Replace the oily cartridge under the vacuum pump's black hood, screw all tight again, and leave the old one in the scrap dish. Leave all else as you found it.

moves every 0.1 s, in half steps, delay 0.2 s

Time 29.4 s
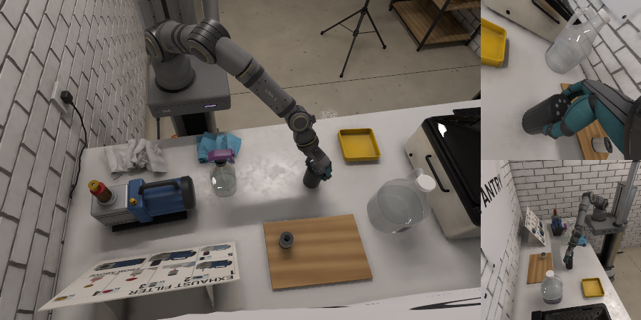C559 R561705361499600500571501430051t512506605i518569605m503569605e480616406

Rt500499500i500501500m500501500
Rt500499500i500502500
Rt500499500i500502500m500502500
Rt500498500i500502500m500503500
Rt500495500i500506500m500507500
Rt500490500i500511500m500512500
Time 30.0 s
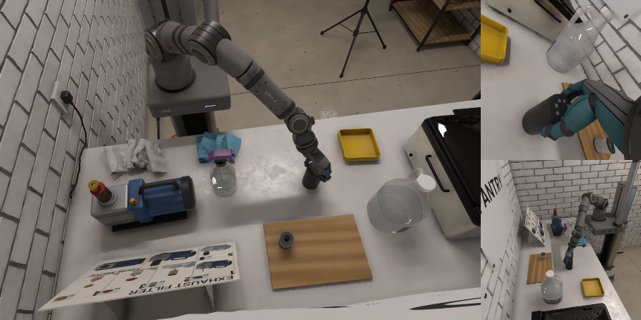C559 R560706361498600500572501431056t512503604i518572605m503571606e480617406

Ri500512500m500512500
hold
hold
R496496500
hold
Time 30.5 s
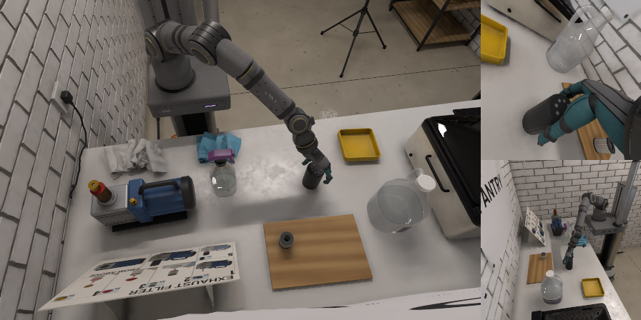C559 R560706361498600500572501430079t512493604i518585605m503585606e480617406

hold
hold
hold
R498470499500510500500
R494442499500522500500t500503500i500499500m501498500
R477416489500534500500t500509500i500493500m500493500
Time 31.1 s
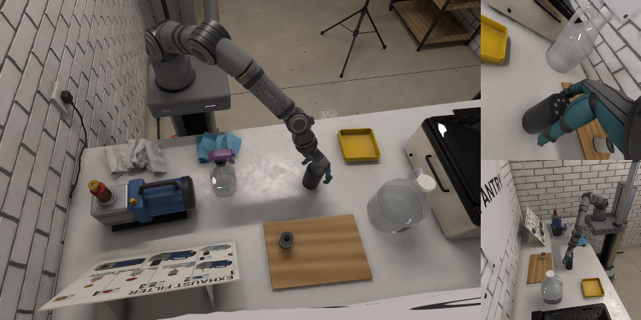C559 R560706361498600500572501430080t512493604i518585605m503585606e480617406

R451412476500544500500t500512500i500489500m500489500
R419420456500550500500t500511500i500490500m500489500
R397434443500554500500t500511500i500490500m500489500
R381446434500554500500t500505500i500490500m500490500
R375452432501554503500t500505500i500497500m500495500
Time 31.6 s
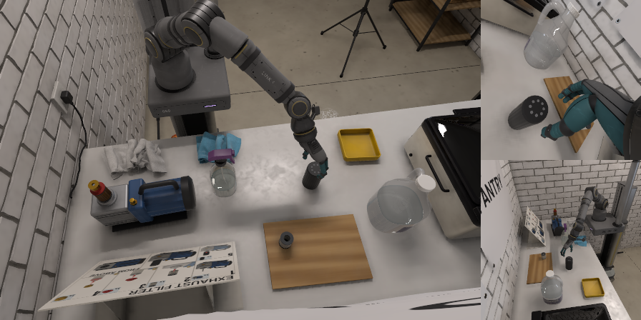C559 R552690357499600500551501414059t513504605i518575606m503575606e476606411

R373452431501554503500t500504500i500496500m500496500
R374450429502554501500i500498499m500499499e456472500
R375450428500554500500t501510499i500493499m500496499e458478497
R374452427500554500500t500501500i500499500m500499500
R375456432499552502500
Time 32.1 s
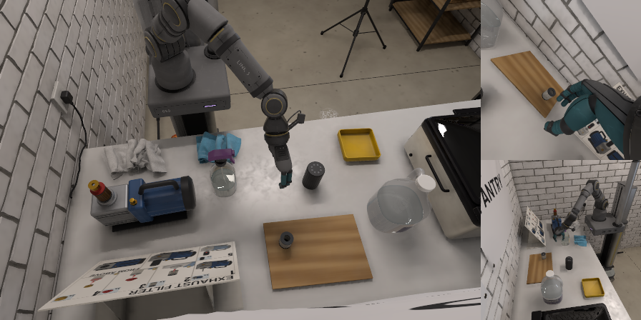C559 R524679342499600501511501401042t512512605i518567606m503566606e466596414

R371456439501548503500
R367460451501544503500
R361464461500540500500
R360470470500534500500
R356474477500528500500
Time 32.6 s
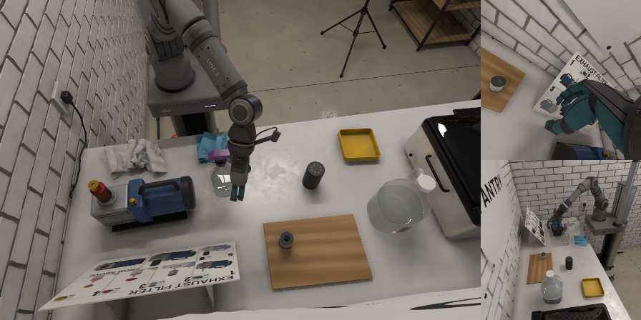C559 R495668328499600502472501404039t513513605i518565606m503565605e458593414

R353484486501520503500
R351492497500514500500
R351498506
R352500511500504500500
R354500517
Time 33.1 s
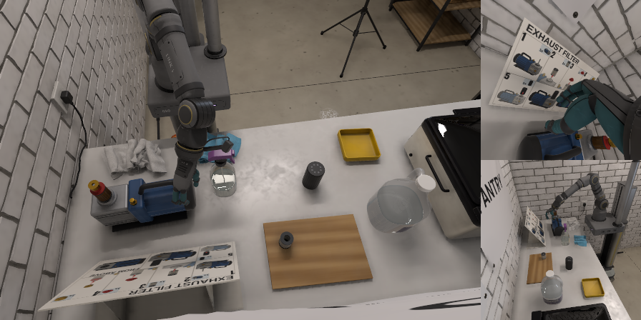C559 R462664324500600502452501412040t513513605i518565606m503565605e448588418

R356500521
R354502524
R354504524
R353506521
R362506519
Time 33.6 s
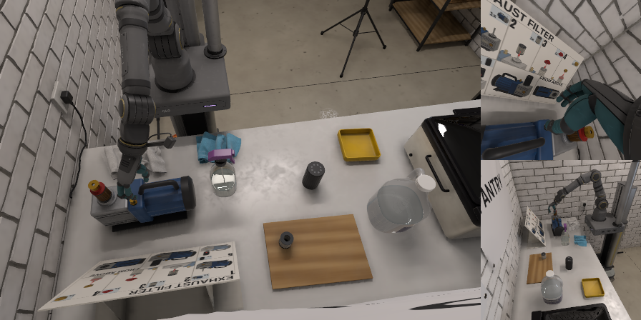C559 R429664328500600501451501413040t513513605i518565606m503565605e439584424

R383504515
R411502511
R449502505
R477500503
hold
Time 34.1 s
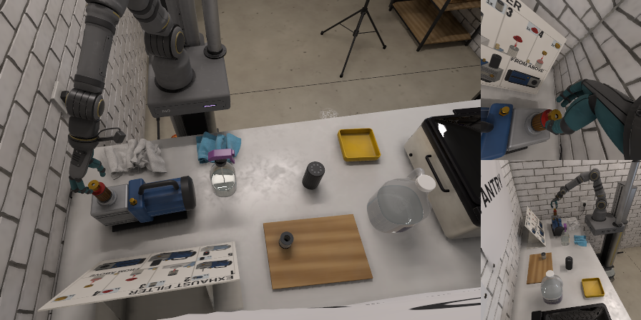C559 R400665333500600502451501413040t513513605i518565606m503565605e432584425

R500500500
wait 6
R501500498
hold
hold
hold
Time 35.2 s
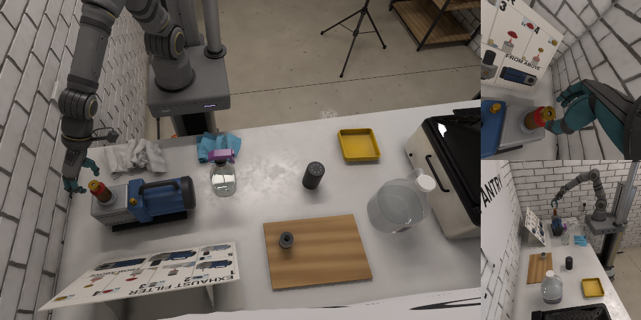C559 R397665333500600502451501413040t513513605i518565606m503565605e431585425

R500512500
R500522500
R500528500
R499526502t500503500i500496500m500497500
R499516502500498500500t500505500i500494500m500495500
Rm500495500
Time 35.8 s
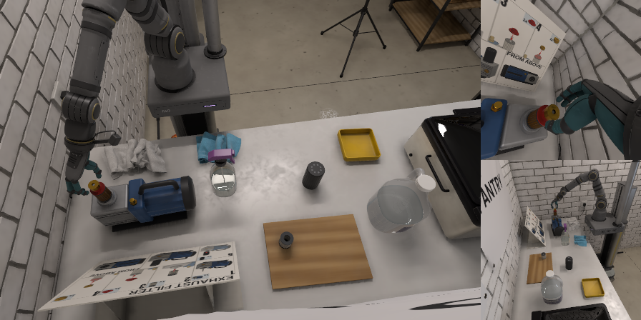C559 R397669333500600502451501413040t513513605i518565606m503565605e431585423

Rt500505500i500494500m500495500
Rt500505500i500494500m500494500
Rt500505500i500494500m500494500
Rt500505500i500499500m500494500
R500500500t500500499m500494500
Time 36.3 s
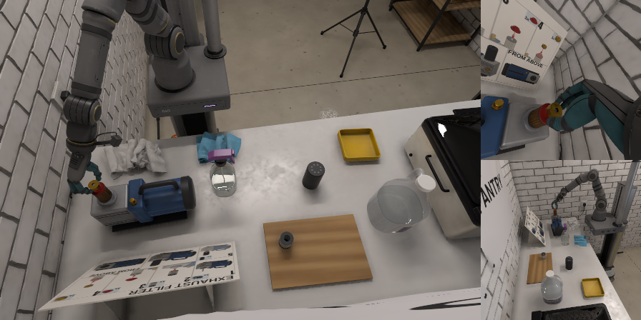C559 R397670333500600502452501412025t513520605i518558606m503557606e430586423

Rm500497499
Rt502520494i499484495m500494497
R500500500500498500500t504534486i499475490m501490494
R503500499500486500500t504536484i499474489m501489495
R504500498500476500500m501489495
R505500496500468500500t504538480i495473487m501487494
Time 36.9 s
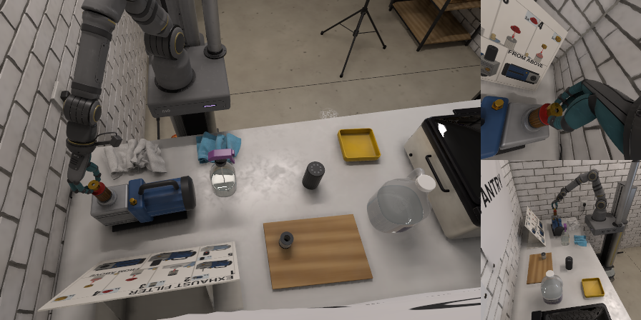C559 R397670333499600502452501412019t513522604i520555606m503553605e430586423

R504500498500466500500t505542477i499469485m501485493
R504500498500464500500t505544474i500468484m501484492
R506500497500466500500t504544472i499467482
R506500497500476500500
Rt501544472
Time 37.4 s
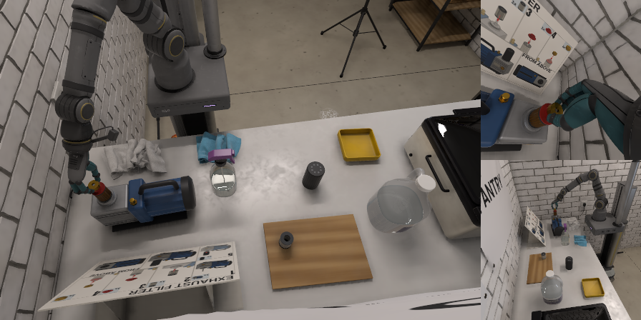C559 R398670333499600502472501404018t517523604i518555605m503552605e424586424

hold
hold
R509500496500488500500t499543473m502485492
R509500496500480500500
R509498496500480500500
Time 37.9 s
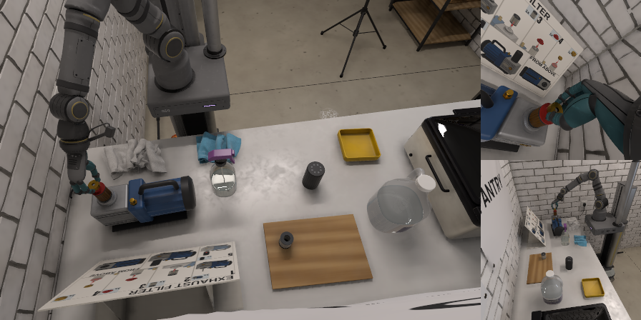C559 R398671333499600501482501402017t519524604i518556605m502552605e421587425

Rt498543473
hold
hold
R508498498501490498500t497543473
R508498498501482498500
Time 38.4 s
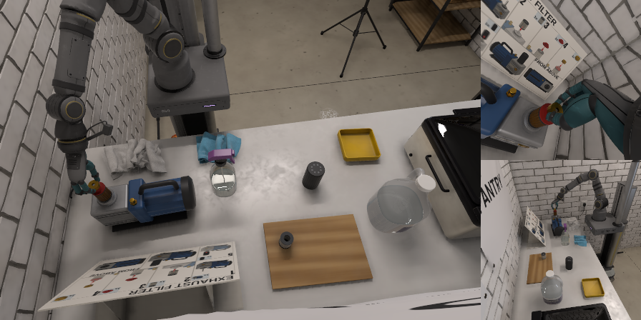C559 R398670333498600501491501400017t518524604i517556605m501551605e418587426

R506498497500484500500e474508506
R506498497t498543473m503484491
R505500496500496500500
Rt508543474i497470484m503481490
R497498498t516542476i497475486m501479489
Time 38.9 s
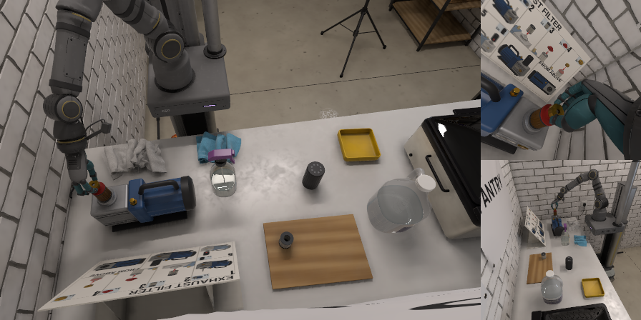C559 R399670332498600501499501400018t507524603i519553605m502554605e414588427

Rt518534486i497483492m499484493
Rt509510499i499497498m495494498
Rt504497502i500504501m497501501
R493496500502502501500t504497501i499505501m498501500
Rt502498500i500504500m499502500
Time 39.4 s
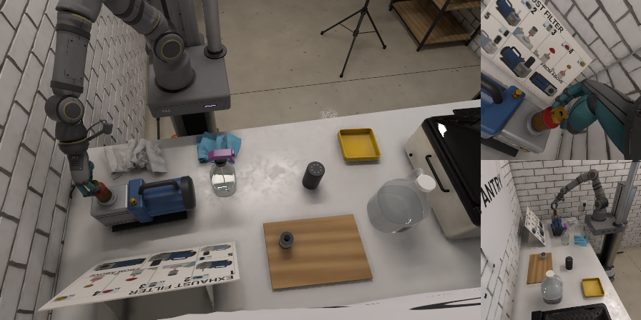C559 R400671332499600501500501400010t493527600i520545603m507555605e414589427

R496498500500504500500t501498500i499503500m499502500
R496500500500508500500t503494500i499506500m499505499
R497500498502532501500t510489503i500514501m499510500
R497500498502558501500t512490503i499517501
R498496496502578501500t511494502i498512500m500505500
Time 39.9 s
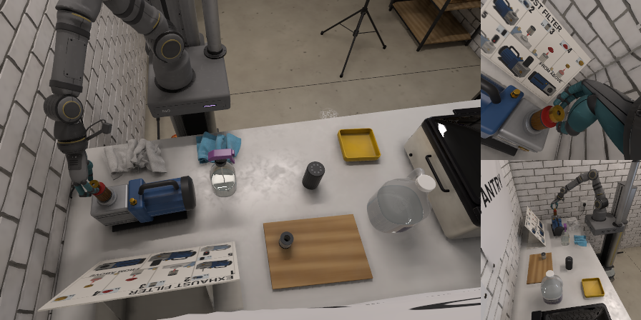C559 R399670332499600501498501400023t496521601i520554604m504559606e414588427

R497496498499584502500t508498501i498503500m500501500
R497496498499590502500
R497496501499598502500
R497498501499608502500t502500500
R497498501500616504500
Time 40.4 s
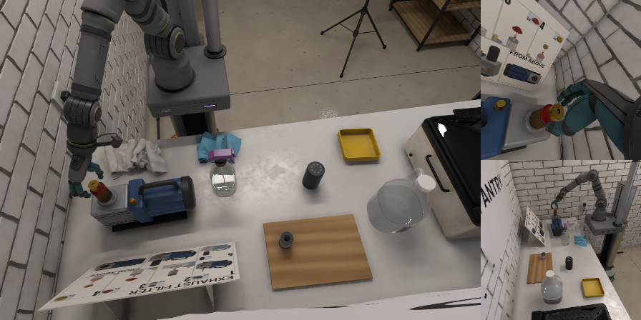C559 R398671333501600502446502416043t511512604i518567605m504567605e431586421

R497500501500622504500
R500500500501624503500
R500500500501624503500
R500502500502624501500
R500502500502624501500
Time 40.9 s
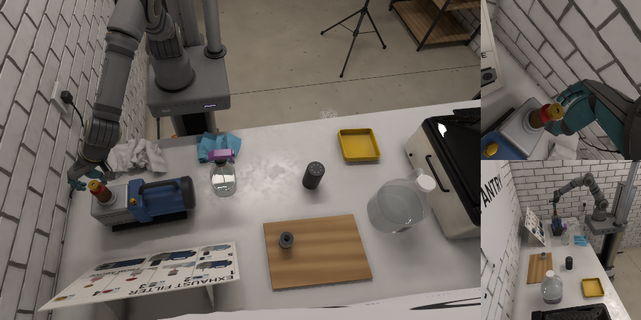C559 R397670335502600501401502490042t513512604i518566605m504567605e443593409

R500502500502622501500
R500502500502598501500t500505500i500495500m500495500
R500502500503556499500
Ri500495500m500495500
Rt500504500i500495500m500495500
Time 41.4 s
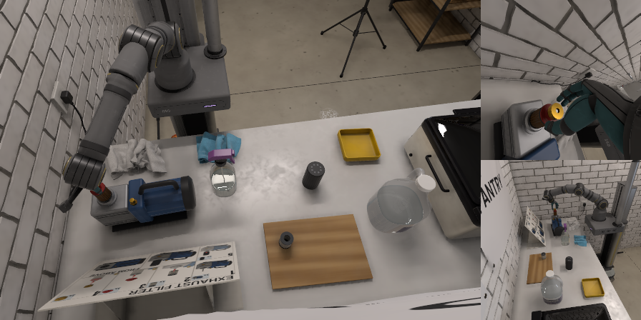C559 R399670335501600500433501574041t513512604i518566605m504566605e440612391

Rt500504500i500496500m500495500
Ri500496500m500495500
Rt500504500i500496500m500495500
Ri500495500m500494500
Rt500504500i500501500m500500499
